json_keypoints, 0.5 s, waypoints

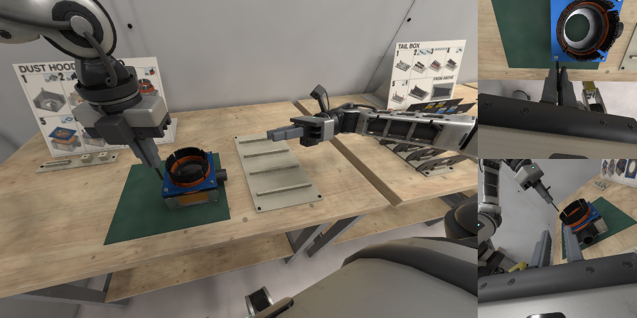R 376 -231 167, 11 99 -4, 90 -12 -42, 22. L 385 46 176, 0 -1 -100, -37 -93 1, 5. Base. Head -22 45. Camera 115 -30 402, 66 -27 -71, -38 -93 0
{"right": {"points": [362.7, -350.4, 172.2, 357.5, -228.8, 175.4, 395.0, -233.8, 158.1]}, "left": {"points": [384.9, 47.0, 296.3, 380.3, 34.9, 176.4, 389.4, 57.8, 176.3]}, "base": [0.0, 0.0, 0.000], "head": [-0.387, 0.786]}

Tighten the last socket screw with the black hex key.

{"right": {"points": [362.9, -350.7, 172.0, 357.8, -229.1, 175.3, 395.3, -234.1, 158.0]}, "left": {"points": [420.4, -4.4, 312.3, 423.6, -13.4, 192.3, 416.6, 5.4, 192.4]}, "head": [-0.384, 0.785]}
